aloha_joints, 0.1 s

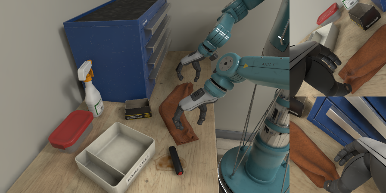R joints 55 -3 -85 76 15 -87 90, 457 70 65, 1 0 -100, 99 -17 1, 51, tips 15 14 124, 21 79 125, 4 79 125. L joints 32 66 -60 112 21 -63 80, 427 365 66, 0 0 -100, -93 -37 0, 50, tips 15 -14 124, 21 -79 126, 4 -79 125. Torso joints 467. Base. Camera 411 842 512, 27 -78 -57, -96 -26 -9
[0.559, 1.157, -1.047, 1.962, 0.370, -1.099, 1.400, 0.52, 0.015, -0.014, 0.124, 0.021, -0.079, 0.126, 0.004, -0.079, 0.125, 0.954, -0.058, -1.476, 1.330, 0.256, -1.519, 1.571, 0.53, 0.015, 0.014, 0.124, 0.021, 0.079, 0.125, 0.004, 0.079, 0.125, 0.467, 0.000, 0.000, 0.000]

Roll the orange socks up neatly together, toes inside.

[0.567, 1.165, -1.042, 1.976, 0.385, -1.109, 1.394, 0.52, 0.015, -0.015, 0.124, 0.021, -0.079, 0.126, 0.004, -0.079, 0.125, 0.985, -0.055, -1.502, 1.341, 0.292, -1.525, 1.592, 0.53, 0.015, 0.013, 0.124, 0.021, 0.079, 0.126, 0.004, 0.080, 0.126, 0.467, 0.000, 0.000, 0.000]
